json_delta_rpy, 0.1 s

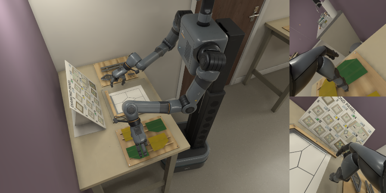R 537 -124 63, 19 4 -98, 97 17 19, 41, tips 17 7 124, 27 86 125, 6 44 75, -13 40 67. L 466 385 69, -11 0 -99, 20 -98 -3, 95, tips 17 9 123, 29 -102 125, 6 -103 124, -13 -40 67. Base. Camera 538 942 1061, -12 -67 -73, -98 18 0

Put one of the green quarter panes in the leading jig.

{"right": {"position": {"x": -4.9, "y": -23.5, "z": -0.6}, "rotation": {"roll": 0.0, "pitch": 1.4, "yaw": -1.1}}, "left": {"position": {"x": -0.7, "y": 0.4, "z": -12.8}, "grip": 1.00}}
